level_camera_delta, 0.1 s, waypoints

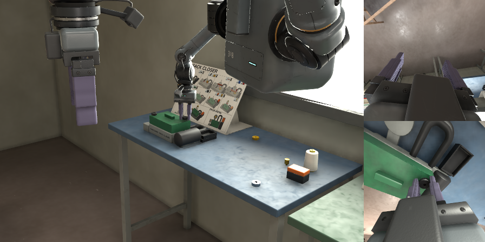R 18 621 1816, 0 100 0, 99 0 -17, 26. L -152 196 620, 0 100 0, -31 0 95, 94. Base. Camera 1550, 0 33 94, 100 -1 0

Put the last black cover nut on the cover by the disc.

R499499501500475500510 L500500500 B500500500
